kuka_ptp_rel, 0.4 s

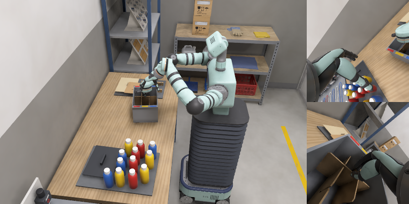R joints 104 11 -110 56 -135 127 -81, 541 -73 132, 3 -17 -98, 11 -98 17, 12, tips 13 27 104, 17 51 105, 3 52 106. L joints 97 87 -54 113 124 -107 85, 450 273 422, 0 0 -100, -100 0 0, 81, tips 13 10 103, 18 -89 104, 3 -90 105. Torso joints 302. Base. Camera 246 1574 1307, 11 -79 -60, -99 -13 -1

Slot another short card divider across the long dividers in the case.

R: PTP_REL {A1 9.07, A2 4.01, A3 -0.06, A4 3.25, A5 1.83, A6 5.87, A7 -7.32}
R: GRIP(11.7)
L: PTP_REL {A1 -0.19, A2 -0.05, A3 -0.03, A4 0.06, A5 -0.20, A6 0.17, A7 -0.03}
SET_torso({t1 1.0})
